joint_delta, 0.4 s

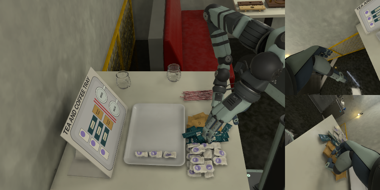R joints 121 93 -33 128 -31 1 -158, 174 -257 17, 18 6 -98, 61 78 16, 6, tips 14 26 90, 15 53 91, 6 37 62, -8 34 56. L joints 163 21 48 113 52 -20 -4, 470 115 457, 0 0 -100, -100 0 0, 81, tips 13 10 103, 18 -89 104, 3 -89 105, -11 -90 102. Torso joints 839. Base. Camera 842 529 1065, -27 -70 -66, -91 42 -7

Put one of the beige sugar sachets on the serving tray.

R521538510475544495496501t500500500i500500500m500500500r500500500 B500500500
